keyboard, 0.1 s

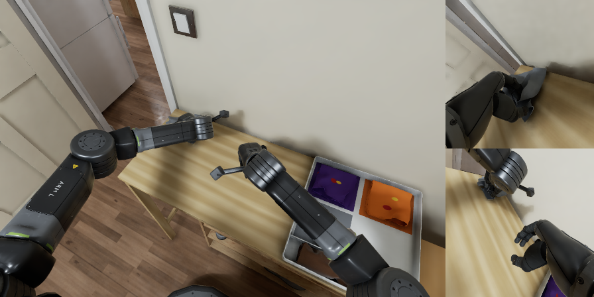R 38 640 384, -1 100 8, -11 -8 99, 26, tips 15 26 124, 24 67 125, 6 67 126, -10 40 66, -21 39 59. L -162 741 618, -11 98 17, 55 20 -81, 24, tips 15 -27 125, 24 -66 125, 6 -66 125, -10 -40 66, -21 -39 60. Base. Camera 1613, -4 81 58, 100 5 0

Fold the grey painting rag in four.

L> x1
